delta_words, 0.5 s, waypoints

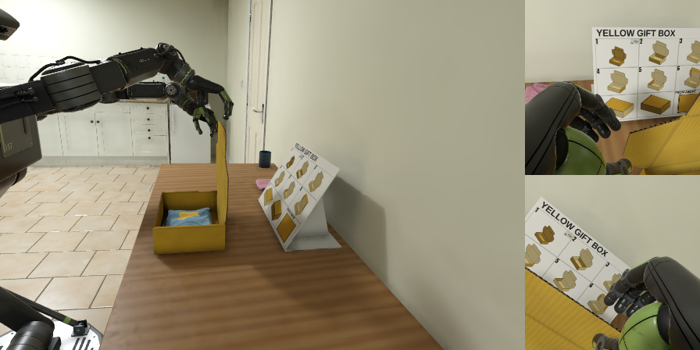R -133 125 995, 25 96 7, 93 -26 24, 32, tips 15 23 124, 21 70 125, 4 70 125, -13 71 122, -27 72 109. L -207 213 1240, 22 76 -62, -94 0 -33, 32, tips 15 -23 124, 21 -70 125, 4 -70 125, -13 -70 122, -27 -73 109. Base. Camera 511, 2 29 96, 100 -5 0

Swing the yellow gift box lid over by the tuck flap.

R right 10 down 1 away 3 cw 2 tipright 1 open 1t500500500i500500500m500500500r500499500l500500500 L right 8 up 1 near 7 tipnear 1 ccw 3 open 1t500500500i500500500m500499500r500501500l500500500 B500500500
